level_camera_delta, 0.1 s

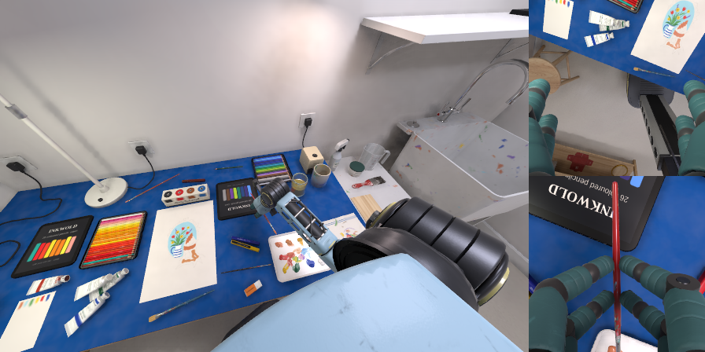R -13 634 376, -21 93 30, 82 0 57, 3, tips 19 -10 131, 19 9 131, -19 10 131, -19 -10 131. L -503 206 78, 0 100 0, 83 0 56, 112, tips 19 66 131, 19 -66 131, -19 -66 131, -19 66 131. Base. Head -34 49. Camera 730, 0 75 66, 100 0 0

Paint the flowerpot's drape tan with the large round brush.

R506485506508500505497t500503499i500494498m500495499r500505498 L500500500500500500500 B500500500
